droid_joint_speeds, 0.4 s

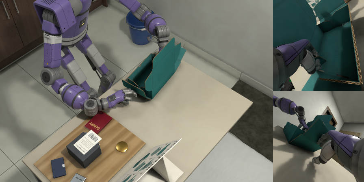R joints 34 32 -5 81 121 -57 -92, 521 -186 842, 42 64 -64, 35 54 77, 53, tips 15 14 124, 23 84 125, 6 81 125, -10 40 66. L joints 56 28 -32 98 47 -66 -23, 553 96 836, 17 3 -99, -59 80 -8, 0, tips 15 -37 106, 19 -50 108, 7 -45 58, -10 -43 56. Torso joints 425. Base. Camera 1220 -1008 2246, -39 49 -78, 80 60 -3

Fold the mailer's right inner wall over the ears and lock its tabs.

[0.08, 0.07, -0.19, 0.27, -0.07, 0.16, 0.25, 0.44, 0.000, 0.000, 0.000, 0.001, -0.002, 0.001, 0.000, 0.000, 0.000, 0.000, 0.000, 0.000, 0.00, 0.00, 0.00, 0.00, 0.00, 0.00, 0.00, 1.00, 0.000, 0.000, 0.000, 0.000, 0.000, 0.000, 0.000, 0.000, 0.000, 0.000, 0.000, 0.000, 0.000, 0.000, 0.000, 0.000]
